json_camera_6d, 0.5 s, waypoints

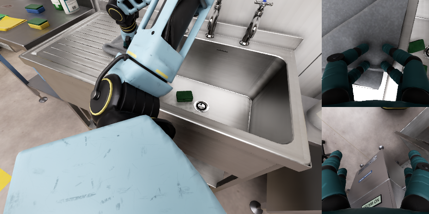R 427 302 110, 0 60 80, -34 -75 56, 112, tips 19 -66 131, 19 66 131, -19 66 131, -19 -66 131. L -103 -270 662, 11 21 97, 97 21 -15, 22, tips 19 19 131, 19 -19 131, -19 -18 130, -19 18 131. Camera 1302, 0 -60 -80
{"right": {"position": [0.427, 0.302, 0.110], "rotation": [-0.940, 0.274, -0.205, -0.342, -0.754, 0.560], "gripper": 0.112, "thumb": [0.019, -0.066, 0.131], "index": [0.019, 0.066, 0.131], "middle": [-0.019, 0.066, 0.131], "ring": [-0.019, -0.066, 0.131]}, "left": {"position": [-0.103, -0.270, 0.662], "rotation": [0.233, -0.956, 0.177, 0.966, 0.207, -0.153], "gripper": 0.022, "thumb": [0.019, 0.019, 0.131], "index": [0.019, -0.019, 0.131], "middle": [-0.019, -0.018, 0.130], "ring": [-0.019, 0.018, 0.131]}}

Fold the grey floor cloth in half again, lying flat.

{"right": {"position": [0.427, 0.300, 0.110], "rotation": [-0.939, 0.275, -0.205, -0.343, -0.753, 0.562], "gripper": 0.112, "thumb": [0.019, -0.066, 0.131], "index": [0.019, 0.066, 0.131], "middle": [-0.019, 0.066, 0.131], "ring": [-0.019, -0.066, 0.131]}, "left": {"position": [-0.102, -0.273, 0.659], "rotation": [0.233, -0.956, 0.177, 0.966, 0.207, -0.154], "gripper": 0.015, "thumb": [0.019, 0.014, 0.131], "index": [0.019, -0.014, 0.131], "middle": [-0.019, -0.014, 0.131], "ring": [-0.019, 0.015, 0.131]}}
